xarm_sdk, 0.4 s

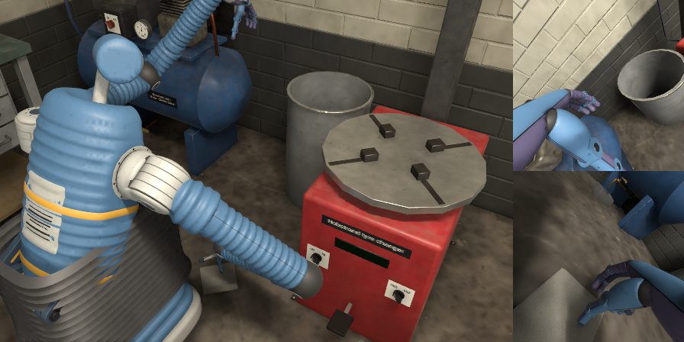R 471 -114 49, -1 -1 -100, 70 71 -1, 53, tips 15 8 144, 24 76 142, 7 76 142, -9 32 70. L 901 22 923, 0 0 -100, -100 0 0, 116, tips 15 27 139, 23 -111 142, 6 -111 142, -11 -112 137. Camera -512 -952 1584, 66 43 -62, 54 -84 -1
right.set_servo_cartesian([470.5, -114.3, 48.6, -179.4, -0.2, 135.5])
right.set_gripper_position(386)
right.move_thumb(14.9, 8.3, 144.5)
right.move_index(23.6, 76.4, 142.1)
right.move_middle(6.6, 75.8, 141.7)
right.move_ring(-8.7, 31.6, 69.9)
left.set_servo_cartesian([901.3, 21.6, 923.2, 179.9, 0.1, -90.0])
left.set_gripper_position(850)
left.move_thumb(15.1, 26.8, 138.8)
left.move_index(23.0, -110.9, 142.2)
left.move_middle(6.0, -110.8, 142.1)
left.move_ring(-10.5, -111.5, 137.5)

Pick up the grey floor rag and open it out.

right.set_servo_cartesian([475.9, -153.4, 38.4, -178.5, -0.2, 134.3])
right.set_gripper_position(410)
right.move_thumb(14.8, 5.8, 143.6)
right.move_index(23.6, 77.1, 142.1)
right.move_middle(6.6, 75.7, 141.7)
left.set_servo_cartesian([901.2, 21.6, 923.1, 179.9, 0.1, -90.0])
